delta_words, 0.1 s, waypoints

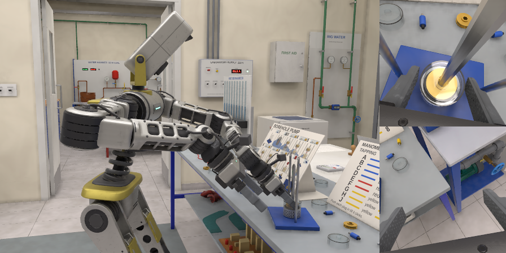R 177 289 819, 71 69 -9, -13 0 -99, 110. L 354 409 1114, 71 70 -6, -7 0 -100, 66. Base. Camera 476, 0 13 99, 100 -1 0

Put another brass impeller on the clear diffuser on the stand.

R right 0 tipleft 1 L left 23 up 4 away 2 tipaway 0
